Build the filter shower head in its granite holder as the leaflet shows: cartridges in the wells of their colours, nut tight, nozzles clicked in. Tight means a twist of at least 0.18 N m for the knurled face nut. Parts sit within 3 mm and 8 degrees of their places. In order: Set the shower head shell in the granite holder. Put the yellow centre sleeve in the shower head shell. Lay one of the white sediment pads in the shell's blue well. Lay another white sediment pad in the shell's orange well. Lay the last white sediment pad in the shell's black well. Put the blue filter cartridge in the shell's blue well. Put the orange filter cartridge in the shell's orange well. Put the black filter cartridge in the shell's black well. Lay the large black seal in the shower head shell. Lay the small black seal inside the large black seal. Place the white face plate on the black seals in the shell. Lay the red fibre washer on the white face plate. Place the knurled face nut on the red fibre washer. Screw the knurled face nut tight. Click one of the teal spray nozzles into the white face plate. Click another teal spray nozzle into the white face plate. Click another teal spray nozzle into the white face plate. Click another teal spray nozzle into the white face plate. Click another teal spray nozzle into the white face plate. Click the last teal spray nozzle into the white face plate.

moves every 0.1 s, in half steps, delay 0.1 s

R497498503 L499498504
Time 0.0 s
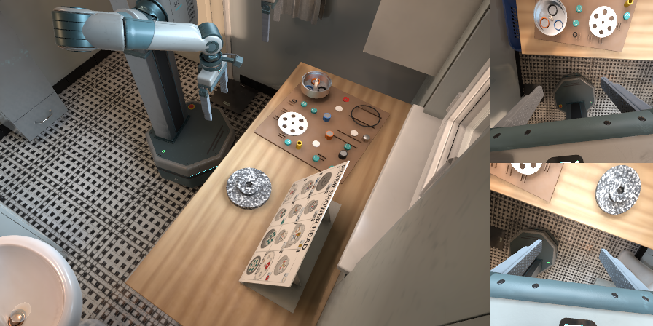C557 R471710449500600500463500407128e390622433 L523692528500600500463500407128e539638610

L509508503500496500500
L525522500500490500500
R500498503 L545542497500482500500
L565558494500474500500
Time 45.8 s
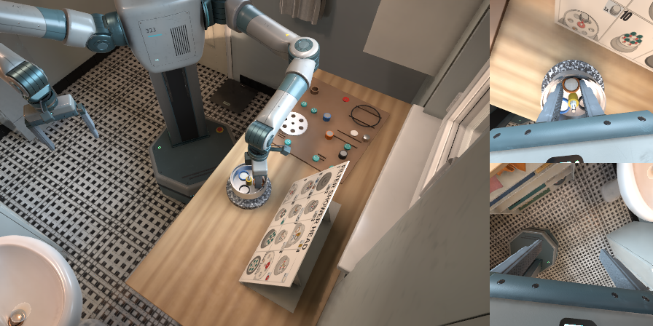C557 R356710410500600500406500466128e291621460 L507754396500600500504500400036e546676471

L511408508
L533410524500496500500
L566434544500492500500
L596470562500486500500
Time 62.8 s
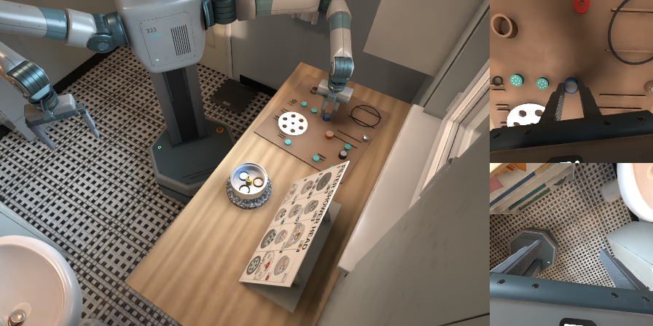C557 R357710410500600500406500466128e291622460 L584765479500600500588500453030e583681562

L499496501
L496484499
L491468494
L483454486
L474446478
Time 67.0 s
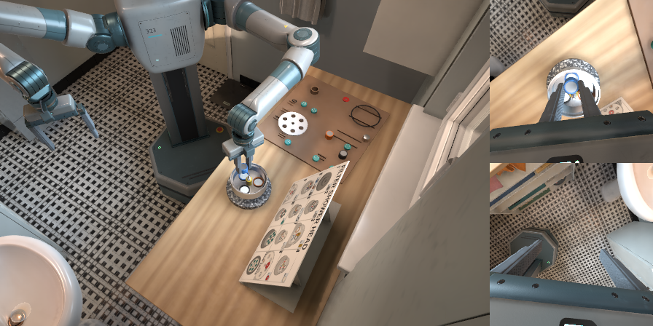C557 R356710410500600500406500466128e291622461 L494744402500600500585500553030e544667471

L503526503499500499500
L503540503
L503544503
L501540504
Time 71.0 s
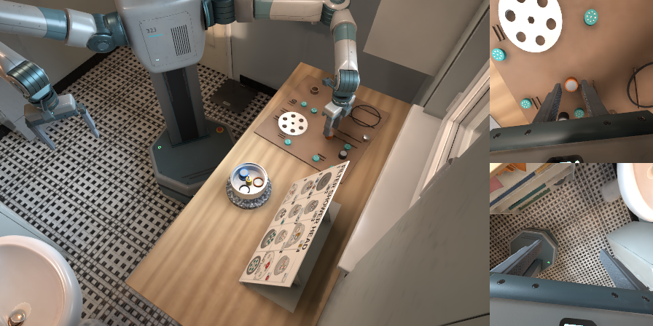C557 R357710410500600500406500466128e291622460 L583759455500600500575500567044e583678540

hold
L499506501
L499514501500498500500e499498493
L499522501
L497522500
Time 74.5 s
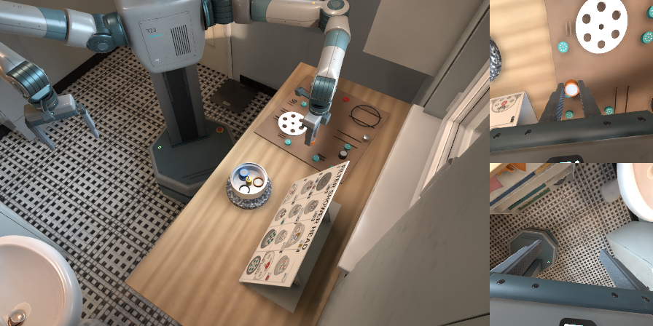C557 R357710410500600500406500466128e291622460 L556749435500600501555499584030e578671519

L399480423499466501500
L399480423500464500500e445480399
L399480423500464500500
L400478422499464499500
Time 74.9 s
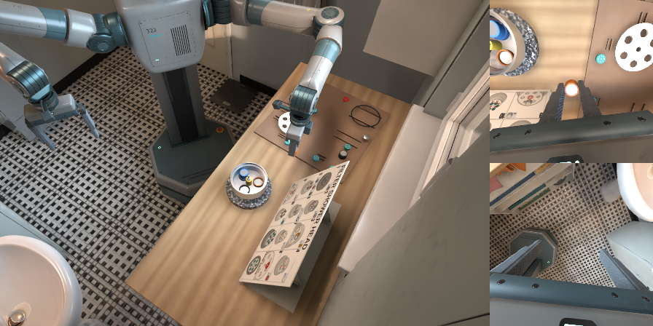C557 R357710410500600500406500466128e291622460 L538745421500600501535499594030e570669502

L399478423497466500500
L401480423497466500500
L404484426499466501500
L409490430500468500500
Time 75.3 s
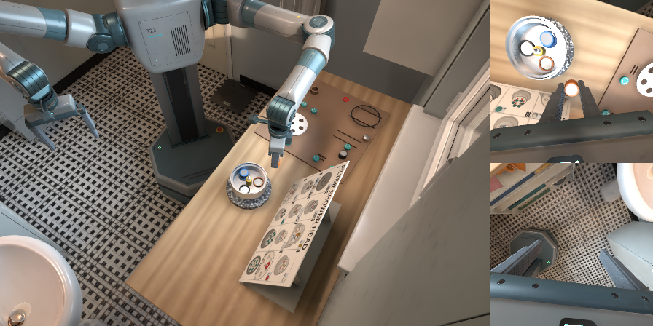C557 R356710410500600500406500466128e291622460 L520742406500600500514500599030e558666485

L424502443500474500500
L444510460499480499500
L470512479497488500500
L490510493
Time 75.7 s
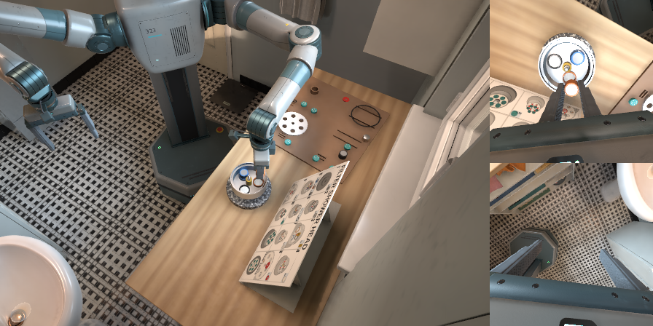C557 R356711410500600500406500466128e291622461 L507743396500600501498499600030e546666473

hold
hold
hold
hold
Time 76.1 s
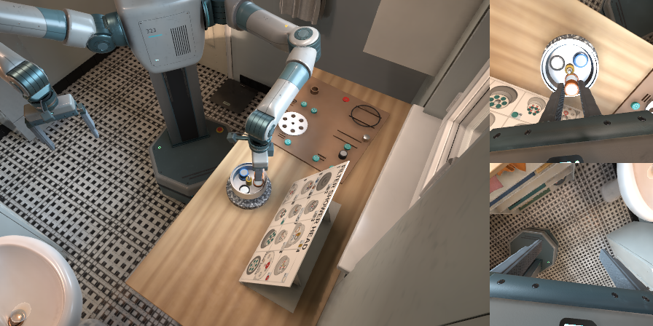C557 R357710410500600500406500466128e291622461 L507744396500600500497500600030e545667472

L500498503
hold
L503498506
hold
hold
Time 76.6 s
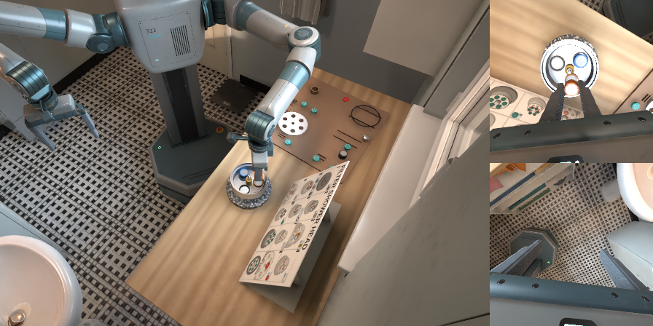C557 R356710410500600500406500466128e291622461 L507744396500600500497500600030e545667472

hold
hold
L499512501
L499526501
L500542503
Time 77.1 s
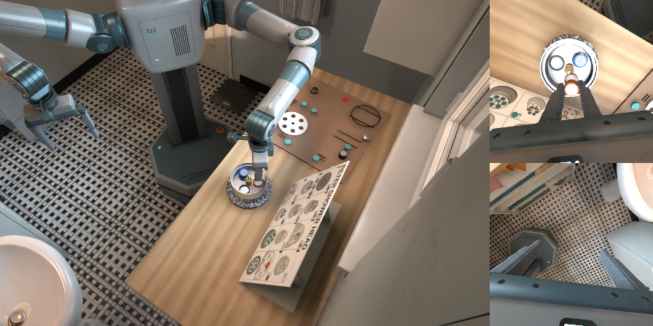C557 R356710410500600500406500466128e291622461 L507744396500600500497500600030e545667472

L501546501500498500500
L501542501
L500530503
L500514503
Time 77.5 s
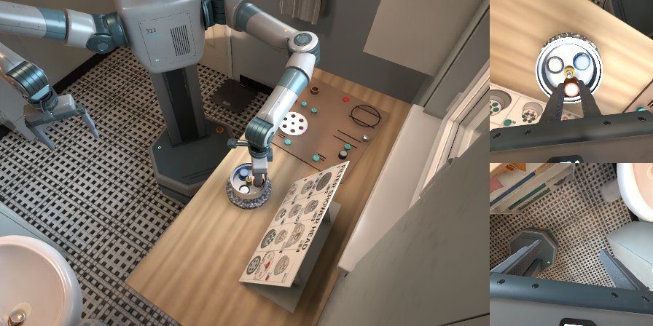C557 R356710410500600500406500466128e291622461 L507752396500600500497500600030e545672471

hold
hold
hold
L501502504501500501515
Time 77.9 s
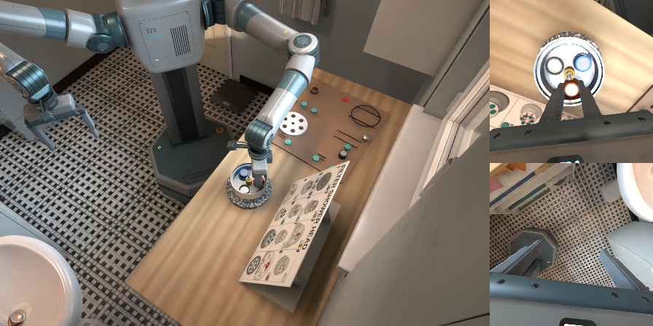C557 R356710410500600500406500466128e291622461 L507754396500600500496500600030e545673471

L501502504500500500507
hold
hold
L501484501
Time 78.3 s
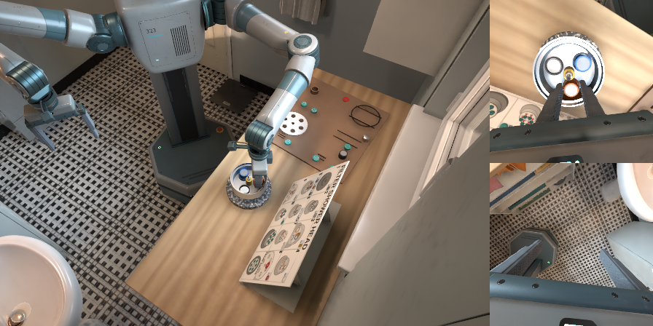C557 R356711410500600500406500466128e291622461 L507754396500600500497500600037e545673471

L501464501
L506436506
L517416514e507452513
L536420526500510500500
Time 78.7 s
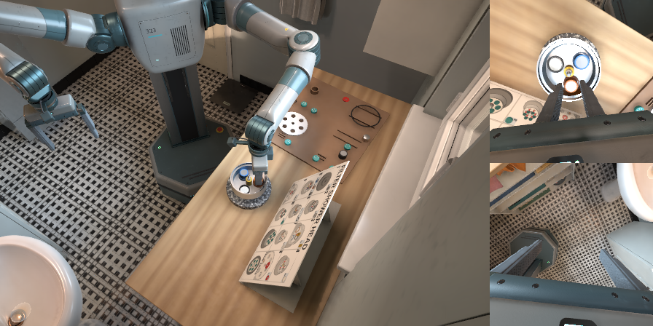C557 R356711410500600500406500466128e291622461 L507747396500600500496500600037e545670471

L559446543501524501500
L574478553501534501500
L584500557501540501500
L586512558500542500500
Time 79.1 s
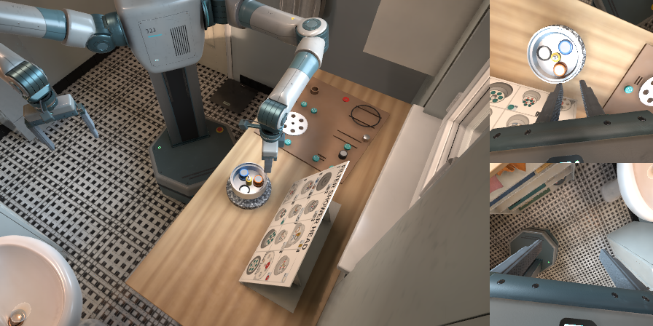C557 R356710410500600500406500466128e291622461 L517739403500600500511500599037e552664479

L583516558500544500500
L584518557500544500500
L585520553500544500500
L588520550500542500507
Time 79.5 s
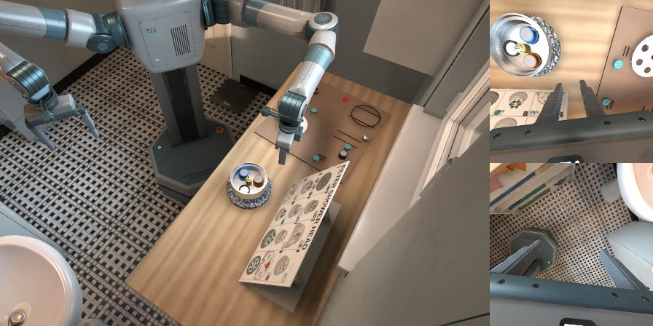C557 R356710410500600500406500466128e291622461 L532742413500600500538500593037e563667491

L590520546500542500500
L590520543501542499500e530516549
L591522539501542499500e525510544
L592520534500544500500
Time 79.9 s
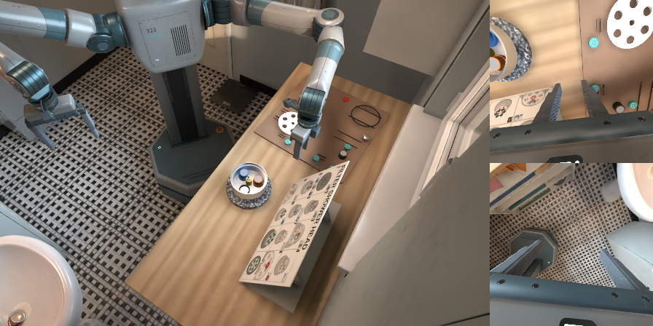C557 R357710410500600500406500466128e291622460 L548746421500600500561500580044e570670502

L595520531500544500500
L595520529500544500500
L596520524499542499500
L598520523499542499500
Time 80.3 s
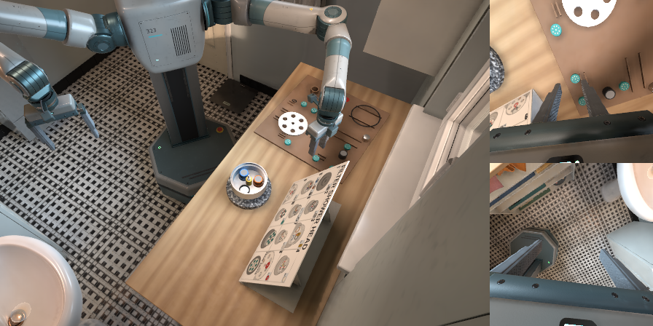C557 R357710410500600500406500466128e291622461 L566750426500600501580500560044e574673509

L596522521499542499500
L595522520500542500500
L589524517500542500500
L577526516499536499500
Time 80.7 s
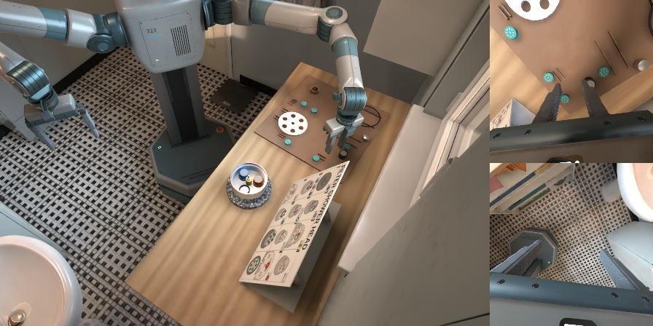C557 R357710410500600500406500466128e291622461 L583754429499600500593501538044e576676514

L560526513499530499500
L538520509500520497500
L517512505
L504502501
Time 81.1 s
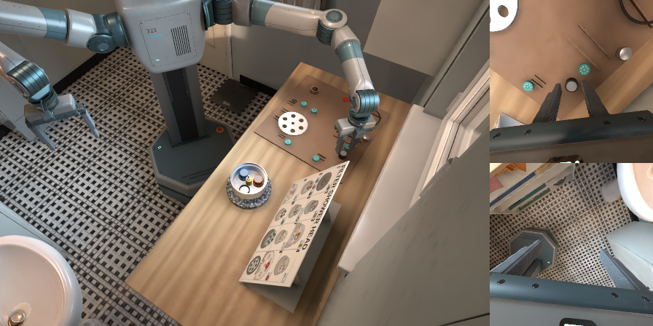C557 R357710410500600500406500466128e291622461 L593759431500600500598500521044e576679514

hold
hold
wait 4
L496500499499500501500
L494504497
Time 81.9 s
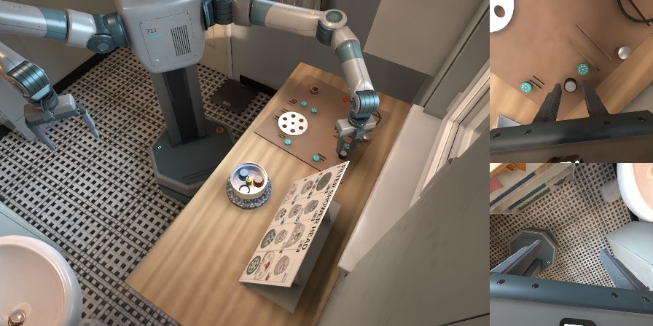C557 R357710410500600500406500466128e291622461 L593759431500600500598500521044e576679514

L494514497
L497522500
L499526501
L499522501
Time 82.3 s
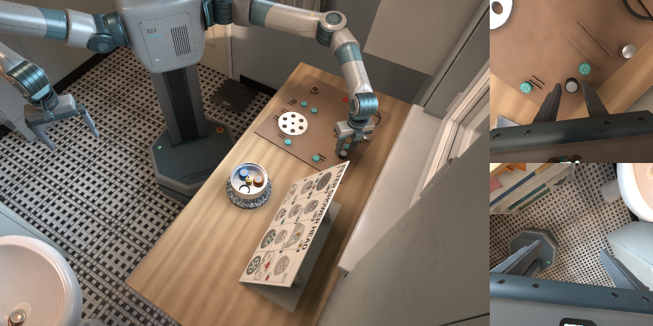C557 R357710410500600500406500466128e291622461 L593762431500600500598500521044e576681514

L499514501
hold
hold
L499498501
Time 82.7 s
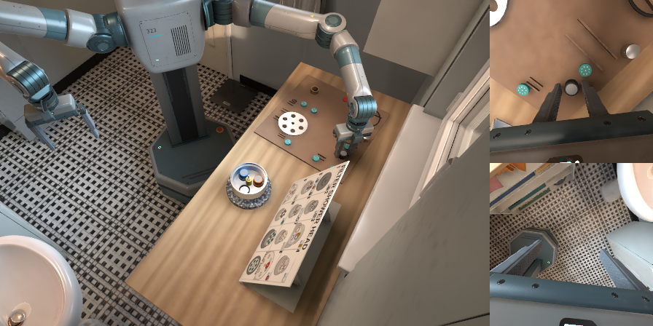C557 R357710410500600500406500466128e291622461 L593765431500600500598500521044e576682513

L499498501500502500477
hold
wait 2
L497490500
L493476499
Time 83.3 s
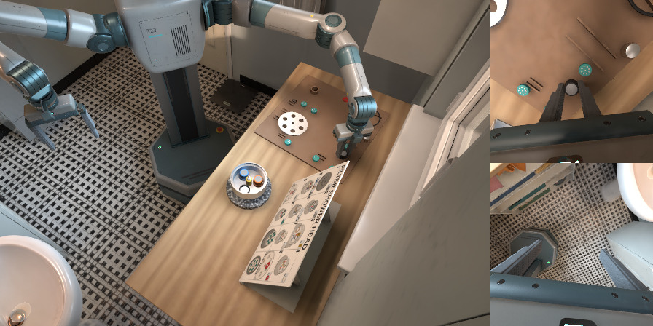C557 R357710410500600500406500466128e291622461 L593765430500600500598500520030e576682513

Re504498496 L484460496e497476494
L473448493
L467444490
L465450491
